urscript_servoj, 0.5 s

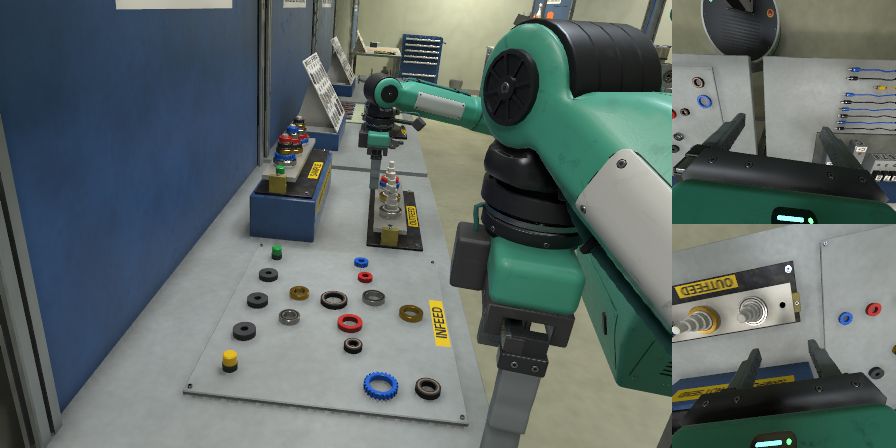R joints 81 71 -70 103 89 -102 23, 539 -451 156, 0 -1 -100, -16 99 -1, 69. L joints 121 86 -82 133 -60 115 -125, 319 387 293, 0 -1 -100, 0 100 -1, 110. Torso joints 604. Camera 379 703 537, 19 -90 -40, -97 -24 7
servoj([1.4185, 1.2364, -1.2272, 1.7998, 1.5581, -1.7846, 0.3959]) # right
rq_move(94) # right
servoj([2.1080, 1.4956, -1.4300, 2.3233, -1.0399, 2.0099, -2.1867]) # left
rq_move(0) # left
set_torso([0.604])

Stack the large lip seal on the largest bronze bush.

servoj([1.3917, 1.0386, -1.2539, 1.9129, 1.5377, -1.7574, 0.6993]) # right
servoj([2.1073, 1.4970, -1.4304, 2.3243, -1.0407, 2.0087, -2.1874]) # left
